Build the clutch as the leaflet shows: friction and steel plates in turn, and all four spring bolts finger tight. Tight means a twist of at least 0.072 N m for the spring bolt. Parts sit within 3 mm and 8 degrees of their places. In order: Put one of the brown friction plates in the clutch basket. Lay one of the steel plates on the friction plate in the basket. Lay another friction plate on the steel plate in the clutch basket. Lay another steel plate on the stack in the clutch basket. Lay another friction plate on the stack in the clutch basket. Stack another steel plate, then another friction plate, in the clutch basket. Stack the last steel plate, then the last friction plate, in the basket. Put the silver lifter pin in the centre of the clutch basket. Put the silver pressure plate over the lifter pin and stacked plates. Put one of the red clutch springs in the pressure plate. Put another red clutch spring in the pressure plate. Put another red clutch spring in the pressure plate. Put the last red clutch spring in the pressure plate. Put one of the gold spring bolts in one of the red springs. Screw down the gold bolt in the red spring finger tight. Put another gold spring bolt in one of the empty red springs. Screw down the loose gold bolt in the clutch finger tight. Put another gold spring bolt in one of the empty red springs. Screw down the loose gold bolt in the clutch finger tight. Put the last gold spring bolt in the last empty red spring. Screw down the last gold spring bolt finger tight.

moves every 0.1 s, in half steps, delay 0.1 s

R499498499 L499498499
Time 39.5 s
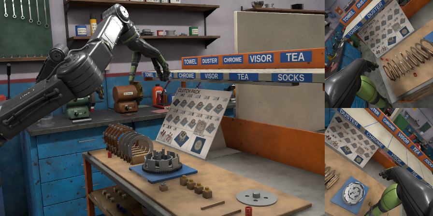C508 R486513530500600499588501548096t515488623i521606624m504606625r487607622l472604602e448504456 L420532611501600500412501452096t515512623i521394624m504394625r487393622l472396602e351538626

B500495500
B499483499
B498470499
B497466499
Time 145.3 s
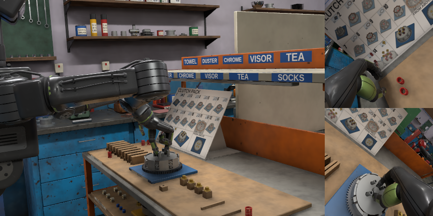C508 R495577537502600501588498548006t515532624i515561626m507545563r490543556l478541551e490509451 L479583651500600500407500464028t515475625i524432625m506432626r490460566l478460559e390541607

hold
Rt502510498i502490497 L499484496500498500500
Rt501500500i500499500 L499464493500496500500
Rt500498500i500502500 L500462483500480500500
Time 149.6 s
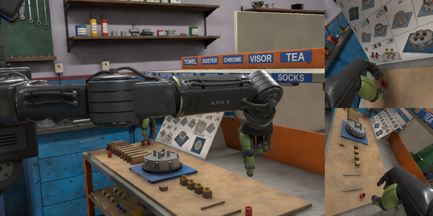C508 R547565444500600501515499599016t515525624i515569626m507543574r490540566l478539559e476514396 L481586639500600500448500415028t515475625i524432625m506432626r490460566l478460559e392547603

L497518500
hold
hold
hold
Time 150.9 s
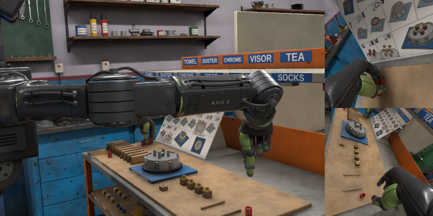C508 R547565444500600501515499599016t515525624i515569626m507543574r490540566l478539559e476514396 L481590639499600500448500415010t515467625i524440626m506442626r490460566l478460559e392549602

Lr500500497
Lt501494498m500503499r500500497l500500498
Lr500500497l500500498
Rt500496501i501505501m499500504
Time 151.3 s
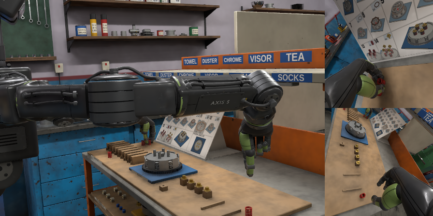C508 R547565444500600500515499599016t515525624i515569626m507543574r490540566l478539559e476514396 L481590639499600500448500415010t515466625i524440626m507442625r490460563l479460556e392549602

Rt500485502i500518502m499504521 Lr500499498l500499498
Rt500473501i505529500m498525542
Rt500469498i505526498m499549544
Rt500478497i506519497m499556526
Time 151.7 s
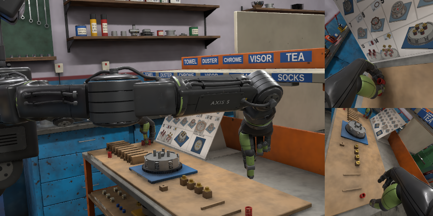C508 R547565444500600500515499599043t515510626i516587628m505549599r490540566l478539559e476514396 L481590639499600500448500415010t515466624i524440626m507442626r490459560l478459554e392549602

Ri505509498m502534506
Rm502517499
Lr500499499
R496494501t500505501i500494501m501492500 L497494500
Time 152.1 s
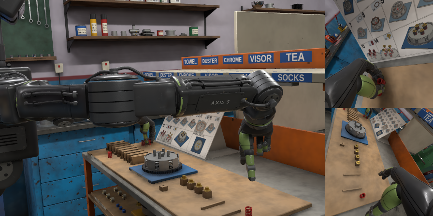C508 R547565444500600500515499599096t515489623i523605624m506602625r490540566l478539559e476514396 L481590639499600500448500415010t515466624i524440626m507442626r490459560l478459554e392549602

R497478500t500516501i500488501m500487500 L496476498
R497470500t500515501i500487500m500487500 L497458491500504500500
R497510503t500512500i500489500m500487501 L502458456500518500500
R496560501t500512500i500488500m500488501e506514506 L508468418500532500500e489500505
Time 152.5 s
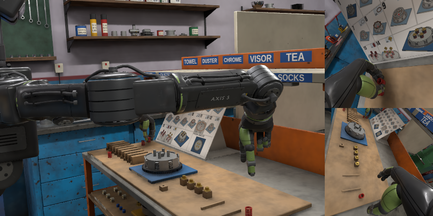C508 R547561444500600501515499599076t515502625i523593625m506593625r490540566l478539559e476513396 L481586638500600500447500415010t515466624i524440626m507442626r490458559l478459554e392548603

R497584500t500512500i500488500m500488500 L509478400500540500500e490502504
R499582499t500511500i500489500m500488500 L509480397499542501500
R497566500t500510500i500488500m500487500 L509482397499542501500
R496546501t500509500i500489500m500494500 L511480396497542500500
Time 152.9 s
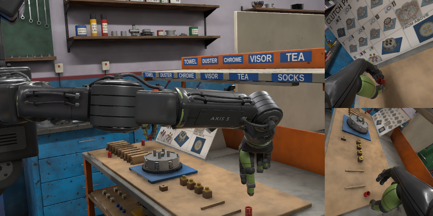C508 R547579444500600500515500599044t515517625i523577626m506575626r490540566l478539559e477519397 L483579615499600501423500436010t515466624i524440626m507442626r490458559l478459554e389549604

R497520503t500504500i500495500m500495500 L509480397497540500500
Rt500503500i500497500 L509480397500540500500
Rt500502499m500497499 L511480396500542500500
R497498500t501508498i500495499m500496498r500500499l501500499 L511480398497542500500e527496488
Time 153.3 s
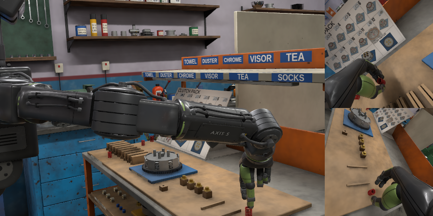C508 R547584445500600500515499599030t515523625i523569626m506568626r490540566l478539559e477520398 L486575592499600501407500463010t515466624i524440626m507442626r490458559l478459554e393550601

Rt500502500i500499500m500501500r499500500l500500501 L511480398497542500500e533494485
Rm500502501l500500501 L511480398500540500500e536496480
Rm500502501r500500501 L509480397500540500500
Ri500501500 L511478398497542500500
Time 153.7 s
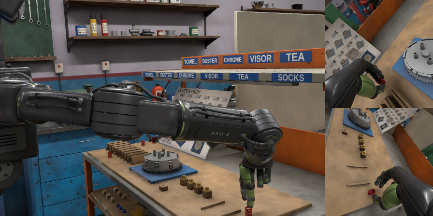C508 R547584444500600500515500599025t515527624i523567625m506567625r490540566l478539559e477520398 L489572572499600501401499490010t515466624i524440626m507442626r490458559l478459554e398549599

L509480400497542500500
L511480398499540499500
L511478398500540500500
L509482403500538500500
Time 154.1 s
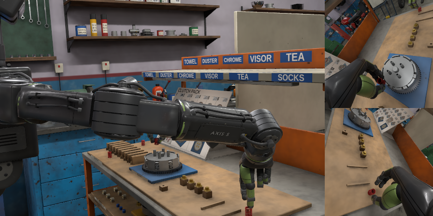C508 R547584444500600500515500599027t515526624i524568625m506568625r490540566l478539560e477520398 L492568549500600501402500521010t515466624i524440626m507442626r490458559l478459554e408548592

L506496428499530499500
L501510455499520499500
L499510482
hold
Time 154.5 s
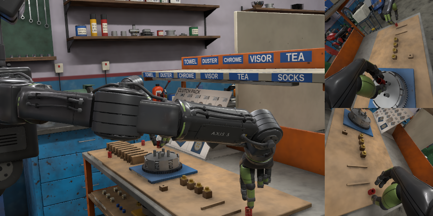C508 R547584444500600501515499599027t515526624i524568625m506568625r490540566l478539560e477520398 L494567532500600501410499543010t515466624i524440626m507442626r490458559l478459554e415547585

L497498500
hold
R497500500 L497498500497500500500
R496510501 L494502503493502496500
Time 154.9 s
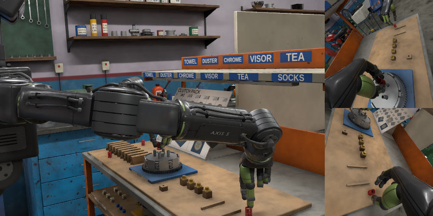C508 R547584444500600500515500599027t515526624i524568625m506568625r490540566l478539560e477520398 L494568531500600501410500544010t515466624i524440626m507442626r490458559l478459554e415548584

R497522503 L493506507490502493500
R497528503 L493508504
R497526500 L497512503496500498500t502495499i499504498
R497514500 L499514499
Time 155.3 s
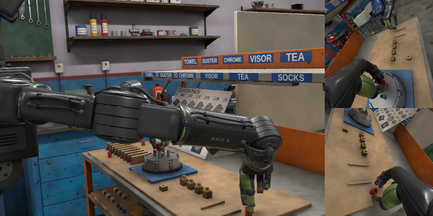C508 R547590445500600500515500599027t515526624i524568625m506568625r490540566l478539560e478523399 L494569532503600496411505545010t515466624i524440626m507442626r490458559l478459554e412551585

R497502500 L497518500
L496522501
L496522501
hold
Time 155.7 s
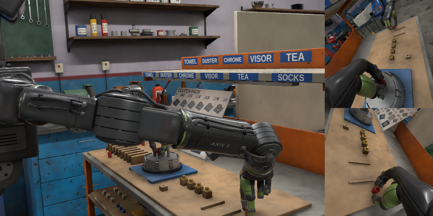C508 R547591444500600500515500599027t515526624i524568625m506568625r490540566l478539560e478523399 L494574532503600495411505545010t516466625i524440625m507442625r490458559l478459554e411553585

L497502500
L497500500
Lt500494498m500502499
hold
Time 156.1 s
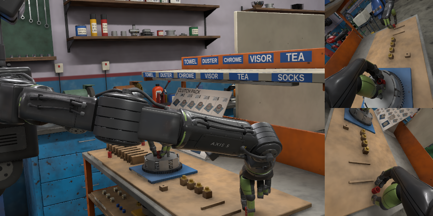C508 R547591444500600500515500599027t515526624i524568625m506568625r490540566l478539560e478523399 L494575532503600495411505545010t516466625i524440625m507442625r490458559l478459554e410554585

hold
Rt500505500i500495500m500495500 Lt500497500i500502500m500501500
Lt501500500i500500501m500501500
Rt500505500i500495500m500494500 Lt500502500i500498500m500498500
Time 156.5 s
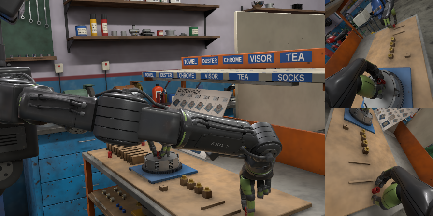C508 R547591444500600500515500599024t515527624i524567625m506567626r490540566l478539560e478523399 L494575532503600495411505545010t516466625i524440625m507442625r490458559l478459554e410554585

Rt500504500i500495500m500494500 Lt500504500i500496500m500496500
Rt500504500i500495500m500494500 Lt500504500i500495499m500495500
Rt500504500i500494500m500494500 Li500497500
Rt500500499i500499500m500494500 Li499500500m500497500r500500502l500501502
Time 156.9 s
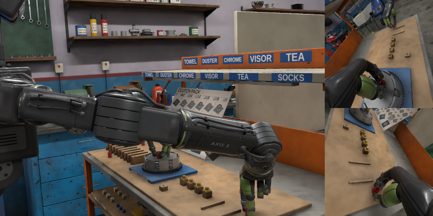C508 R547591444500600500515499599012t515532625i524560626m506559626r490540566l478539560e478523399 L494575532503600495411505545018t516470625i524436625m507438626r490458559l478459554e410554585

Rt500505499i499497499m500498499r500500499 Li500501500r500500503l501502503
Rt501508497m500499498r500500497l501500498 Lt499500500r500500504
Rt501506499m500501499 Ll501501503
Rr500500497l501500497 Li500499500r500500502l500500502
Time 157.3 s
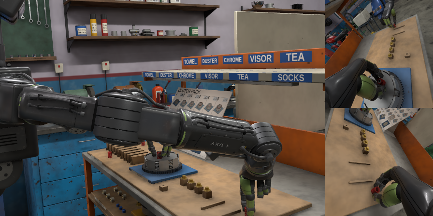C508 R547591444500600500515500599010t515533624i524560626m506556625r490540564l479539559e478523399 L494575532503600495411505545020t515471625i524436625m507435626r490459563l479461557e410554585

Lr500500502
Rr500501498l500501498 Ll500500501
Lr500501501
Lr500501501
R496486501 L497486500
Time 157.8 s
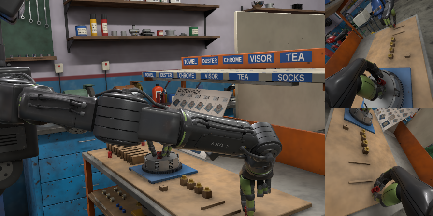C508 R547591444500600500515500599010t515533625i524560626m506557625r490541561l479540556e478523399 L494575532503600495411505545021t515471625i524435625m507435626r490459565l479461559e410554585

R496462504i500496498r500501499l500500499 L497464500
R482452525 L494450514r500500501
R460462557e496476487 L489448538501496501500
R446472582t501505498i499496499m500499499 L484464565501494501500e484474535
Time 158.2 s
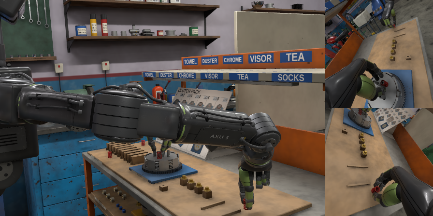C508 R546585447500600501515499599010t515533625i524560625m506557625r490541561l479540555e477521397 L494569533503600495411505545021t515471625i524435625m507435626r490460566l479461559e411551586

R443476591500498500500 L482490586500494500500
R441478592r499500499 L479508597500492500500
R441480592t501505499l500501499 L479514597501492501500
R441480589 L479514594501492501500
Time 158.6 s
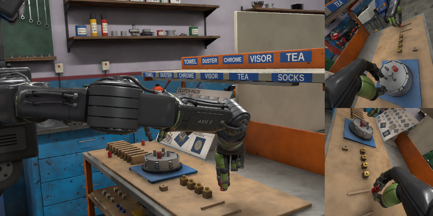C508 R534580466500600500514500599010t515534624i524560626m506557625r490542560l479540555e476517396 L490566550503600496408504540021t515471625i524435625m507435626r490460566l479461559e404548595

R441480589500498500500e515484524 L481514596503492500500
R441478592e520480533 L479512597503492500500
R441478592e522482537 L479512597501492501500
R441480589e524482546 L479514594501492501500
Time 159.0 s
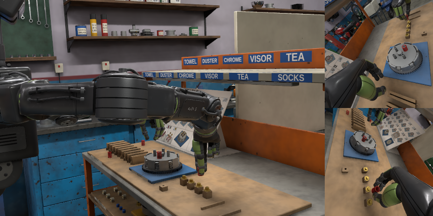C508 R520576488500600500513500599010t515534624i524560626m506557625r490542560l478541554e480513403 L486570574502600497406503534021t515471625i524435625m507435626r490460566l479461559e392548603

R443478591e526482553 L481514596501492501500
R441480589500498500500e526482559 L479512597501490501500
R441478589e524476566 L479512597500490500500
R443478591e522476573 L481512596503492500500
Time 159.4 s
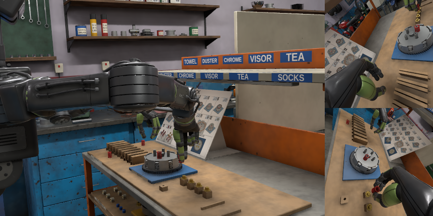C508 R508572508500600500512500599010t515534624i524560626m506557625r490542560l478541554e485508415 L482573596501600498404502527021t515471625i524435625m507435626r490460566l479461559e385546607

R443480591503498500500e519478575 L481512596503492500500
R443480591 L481510596503492500500
R443480588 L479512594501492501500
R449488574 L481512593501492501500
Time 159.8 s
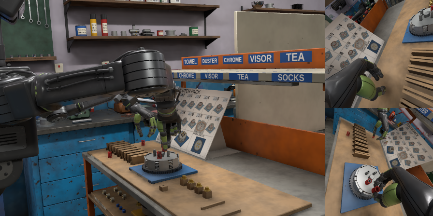C508 R497568526500600501511499599010t515534624i524560626m506557625r490542560l478541554e488504428 L478576615501600499402501522021t515471625i524435625m507435626r490460566l479461559e383545608

R463504551 L481512593503492500500
R481512526 L484514576503492500500
R493506507 L490520548
L495520524503498500500
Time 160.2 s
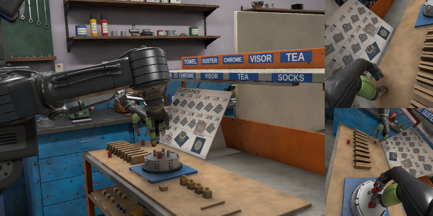C508 R489568539500600501511499599010t515534624i524560626m506557625r490542560l478541554e489503440 L474581636500600499401500516021t515471625i524435625m507435626r490460566l479461559e385542608

Rt502505499i499495499m500500501r500500499
hold
hold
hold
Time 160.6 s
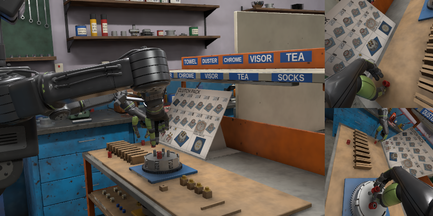C508 R489568539500600501511499599010t515534624i524560626m506557626r490542559l478541554e489503440 L474583639500600500401500515021t515471625i524435625m507435626r490460566l479461559e385542608

hold
R500498497
R502498496 L500496494
hold
R499498496499500499500
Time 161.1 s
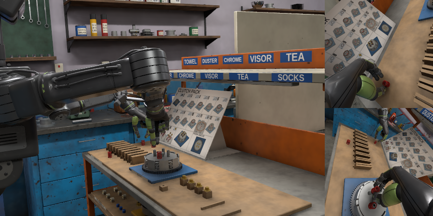C508 R489568539500600501511499599010t515534624i524560626m506557626r490541559l478541554e490503440 L474583638500600500401500515021t515471625i524435625m507435626r490460566l479461559e385542608

hold
hold
R502504496506498503500 L499512496t500503499i500497500m500497499
R504510493513498505500 L500524494500500497500
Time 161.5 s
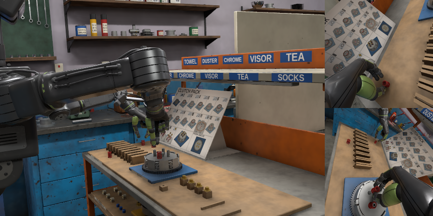C508 R489568539500600501511499599010t515534624i524560626m506557626r490542559l478541554e489503440 L474583638500600500401500515021t515471625i524435625m507435626r490460566l479461559e385542608

R503512494e502514490 L500528494t500503500m500498500
R499510496504500502500e500504500 L499524496
R499512499 L497514497
R499518499
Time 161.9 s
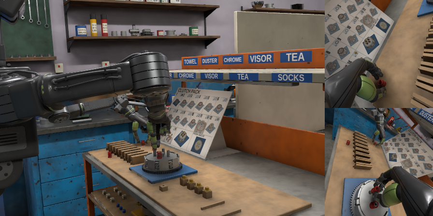C508 R490571539498600507510494599010t515534624i524560626m506557626r490542559l478541554e490505438 L474590638501600500401501516027t515475624i524432625m507432625r490460566l479461559e385545607

R499522499
R499524496 L499496499
R499514496
hold
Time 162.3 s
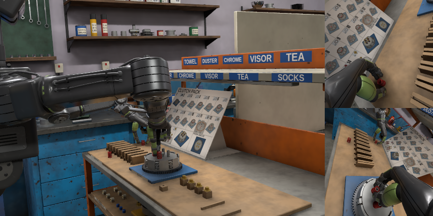C508 R489577539498600506510494599010t515534624i524560626m506557626r490542559l478541554e490508438 L474590638501600500401501515027t515475624i524432625m507432625r490460566l479461559e384546607

hold
Rt501504499i499496498 Lt500494500i500505500m500505500
Rt500501500i500499500
Rt500499500i500501500m500501500 Lt500494500i500505500m500505500
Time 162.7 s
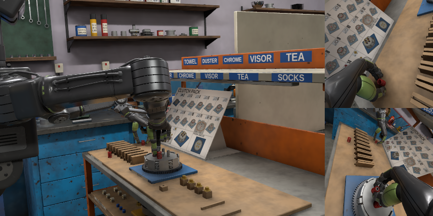C508 R490577539498600506510494599010t515534624i524560626m506557626r490542559l478541554e490508438 L474590638501600500401501515022t515472625i524435625m507435625r490460566l479461559e384546607

Rt500497500i500503500m500504500 Lt500495500i500505500m500505500
Rt500495500i500505500m500506500 Lt500496500i500505500m500505500
Rt500495500i500505500m500507500r500500502l500500502 Lt500495500i500505500m500506500
Rt500498500i500502500r500500503l500500503 Lt500499500i500501500m500501500
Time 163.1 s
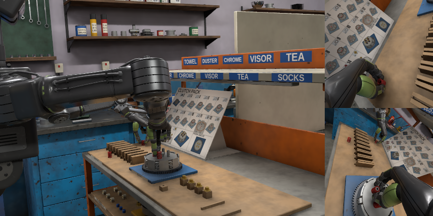C508 R490577539498600506510494599018t515529624i524564626m506562626r490542559l478541554e490508438 L474590638501600500401501515011t515467625i524440626m507441626r490460566l479461559e384546607

Rr500500504 Lt501494498i499502499m499502498r500500499l500499499
Rt500501500 Lt501493497m499502498r500500497l500499498
Rr500500502l500500502 Lt501492498i499504499m500504499l501500497
Rr500500502 Lt500493498m500504499r500500497l501500498
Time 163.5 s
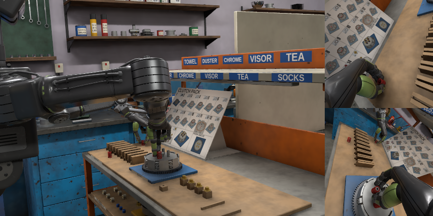C508 R490577539498600506510494599022t515529624i524565626m507565626r490541563l478541557e490508438 L474590638501600500401501515010t515465624i524440626m506441626r490460564l479461557e384546607

Lr500500497l500500498
Rl501499501 Ll500499498
R499494499r500499501 L500494497r500499498
R499476499 L499474496
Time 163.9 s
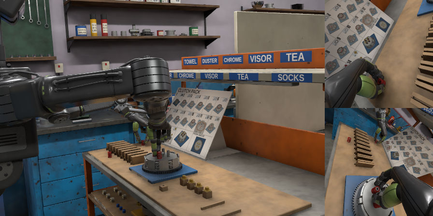C508 R490577539498600506510494599021t515529624i524565626m507565626r490541565l478540559e490508438 L474590638501600500401501515009t515466624i524441626m506441626r490460561l479460555e384546607

R502456493500496500500r500499501l501499501 L502454487
R516454465499482499500 L510456452r499499498l500499499
R535460436499468499500 L518468414e491502503
R547474416499458499500 L522474399
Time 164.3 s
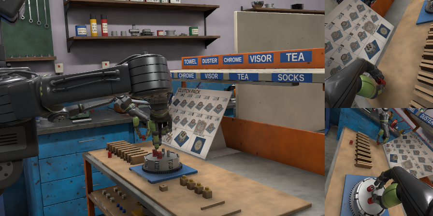C508 R492568534498600505501495600021t515529624i524565626m506565626r490540566l479539560e490507434 L476582631501600500401501515009t515466624i524441626m506441626r490458559l479459554e383545608

R552484409499454499500 L524476394499498501500
R552492409499452499500 L524480394
R553490411499450499500e495520477 L525478396
R553490411496452498500e496510487 L524478397
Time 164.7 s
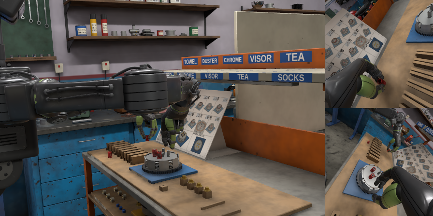C508 R505565512498600504463496593021t515529624i524565626m506565626r490540566l479539560e488514421 L482577606501600500401501514009t515466624i524441626m506441626r490458559l478459553e384547607

R553490411497452497500e500506500 L522478396500498500500
R550492411497452497500e503500509 L522478399
R550490411496452498500 L522478399
R552490412496452498500 L524476397
